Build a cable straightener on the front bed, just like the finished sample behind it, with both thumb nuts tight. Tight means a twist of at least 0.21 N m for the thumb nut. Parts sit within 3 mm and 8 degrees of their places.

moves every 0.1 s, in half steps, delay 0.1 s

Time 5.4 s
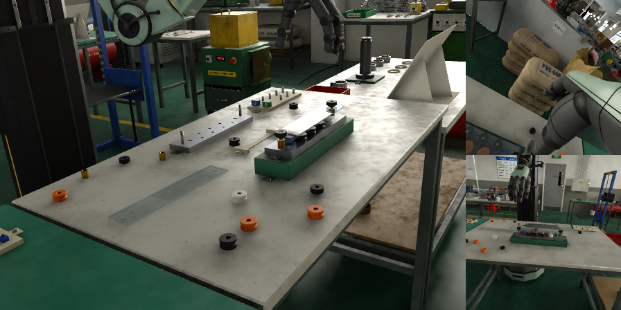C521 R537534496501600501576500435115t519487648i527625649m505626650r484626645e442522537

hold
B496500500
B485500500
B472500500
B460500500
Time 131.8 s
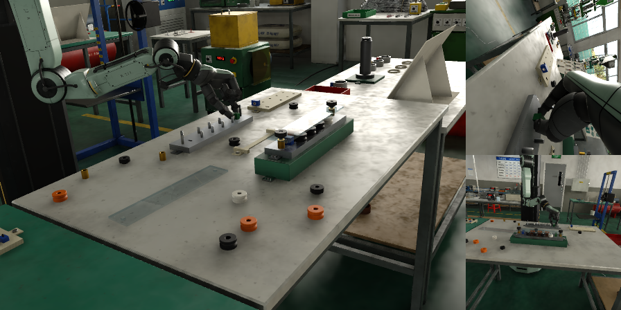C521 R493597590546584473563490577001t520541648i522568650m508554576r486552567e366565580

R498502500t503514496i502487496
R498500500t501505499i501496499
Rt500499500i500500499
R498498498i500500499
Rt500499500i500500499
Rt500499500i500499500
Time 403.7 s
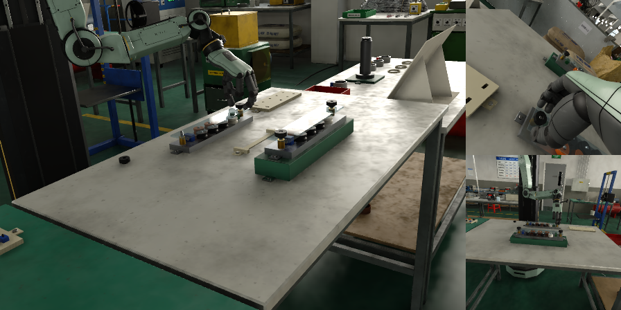C521 R499591594500600500585500447039t519527649i531586650m508585650r487548580e394539572

R500500500502440498500
R500500500502444500500
R500500500502446500500
R500500500502446498500
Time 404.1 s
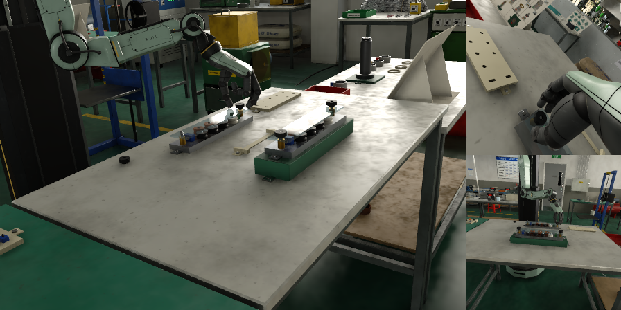C521 R499590594500600500600500491039t519527649i531586650m508585650r487548580e386540568

R500500500502448498500
R500500500502448500500
R500500498500448500500
R500500498500446500500
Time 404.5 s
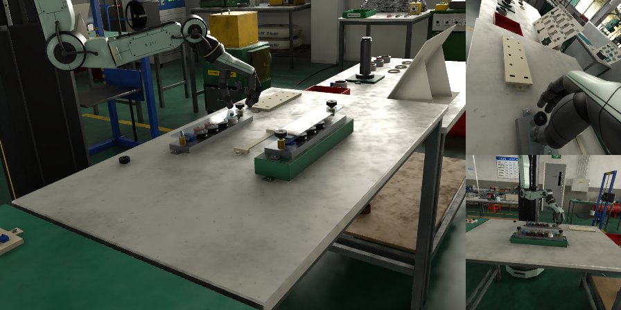C521 R499590594500600501595499531039t519527649i531586650m508585650r487548580e386540567

R500502500500444502500
R500500500500444502500
R500500498500440500500
R500502498500434500500
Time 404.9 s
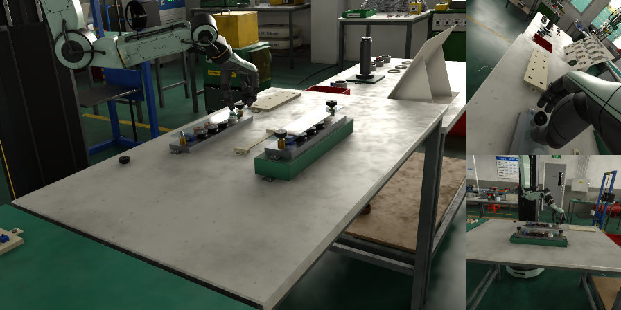C521 R499591594500600500573500569039t519527649i531586650m508585650r487548580e393539566

R500500500500428502500
R500502500500422502500
R502502500500420502500
R502500498498418502500
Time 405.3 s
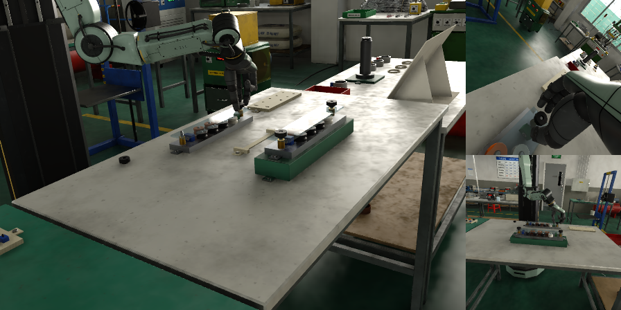C521 R498591594501600500524499597039t520527649i531586650m508585650r487548580e407536565

R500500498498416502500
R500500500498418504500
R500498500498428504500
R500498500500444502500
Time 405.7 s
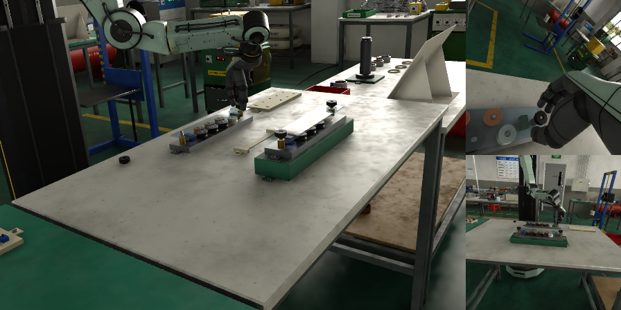C521 R498591594500600500462500593039t520527649i531586650m508585650r487548580e427528566

R500498500498464502500
R500498500498484502500
hold
hold
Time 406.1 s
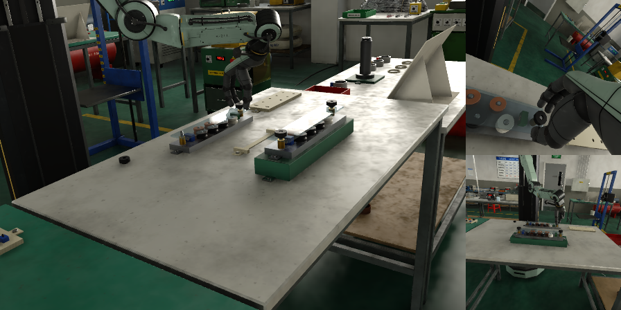C521 R498591594500600500442500582039t519527649i531586650m508585650r487548580e435523568

hold
Rt500503500i500496500m500497500
Rt500504500i500495500m500495500
Rt500504500i500495500
Rt500504500i500495500m500495500
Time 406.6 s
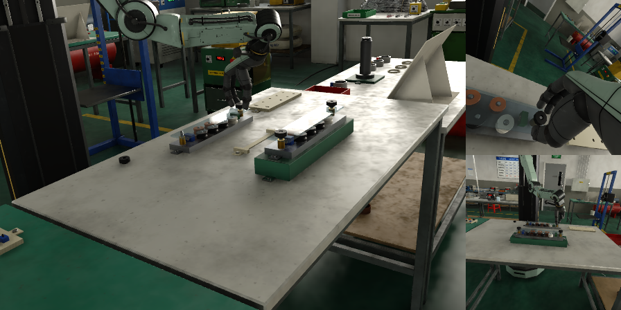C521 R498591594499600500442500582033t520530649i531582650m508582650r487548580e436523568

Rt500504500i500495500m500495500
Rt500504500i500494500m500495500
Rt500504500i500494500m500495500
Rt500499500i500494500m500495500
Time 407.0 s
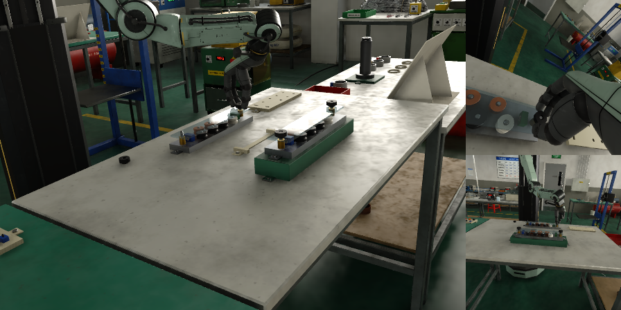C521 R498591594499600500442500582023t520534649i531575650m508576650r487548580e436523568

Rt499500500i500499500m500499500
Rt500506499i499497499m500498499r500500499
R500500498t501513497i499495498m500496498r500500497
Rt502517495i499492497m499494497r500500496
hold
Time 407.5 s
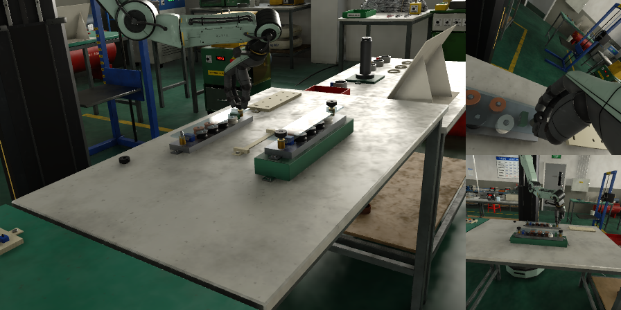C521 R498591594499600500442500582019t520535649i531574650m508574650r487548578e435523568

Ri498491497m499492497r500500497
Rt501515496r500500497
Rr500500497
Rr500501497
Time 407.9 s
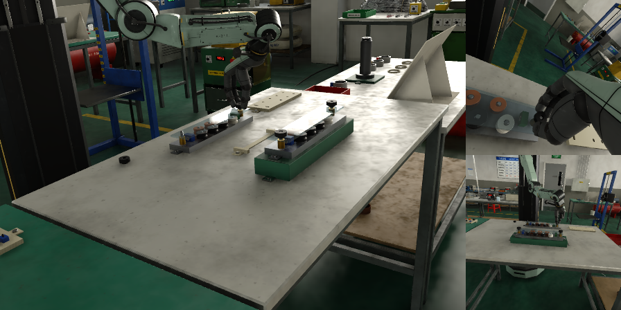C521 R498591594499600500442500582019t519536648i531573650m508574650r487548574e435523568

R500500500500506500500r500501497
R500500500500516500500
R500500500500528498500r500501497
R500500500500538498500
